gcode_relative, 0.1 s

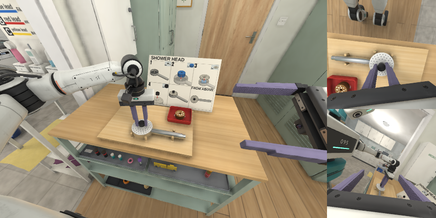R 380 -88 296, -7 100 -7, 94 9 34, 128. L 470 228 73, 0 0 -100, -33 94 0, 29. Camera 151 25 462, 73 22 -64, 29 -96 0

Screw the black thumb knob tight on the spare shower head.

T2 G91 G1 X0.0 Y0.0 Z0.0 A0.0 B0.0 C-8.7 S14.7
